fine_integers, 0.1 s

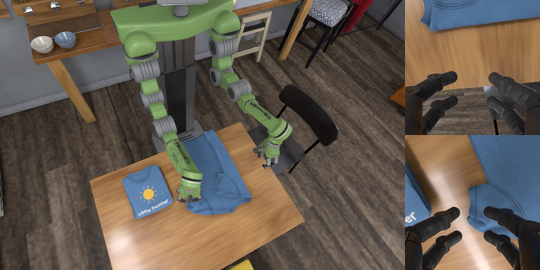R 593 -207 81, 1 -4 -100, 37 93 -3, 30, tips 18 -24 147, 18 23 147, -18 23 147, -18 -23 147. L 605 202 170, 10 0 -99, -98 18 -10, 40, tips 18 28 147, 18 -28 146, -18 -28 146, -18 28 146. Base. Camera 863 -344 1205, -43 27 -86, 44 90 6
59336,-20686,8146,5956,30690,-526,3027,1849,-2359,14667,1842,2269,14662,-1842,2317,14656,-1842,-2300,14707,60512,20189,16997,-19579,23519,-944,4009,1820,2825,14671,1842,-2783,14627,-1842,-2804,14640,-1842,2832,14645,0,0,0

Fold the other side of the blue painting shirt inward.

58734,-20323,8116,7261,30591,-31,3040,1850,-2312,14620,1842,2332,14642,-1842,2309,14602,-1842,-2278,14715,60516,20197,16997,-19576,23516,-944,4015,1820,2836,14666,1842,-2790,14621,-1842,-2811,14634,-1842,2818,14641,-13,0,0
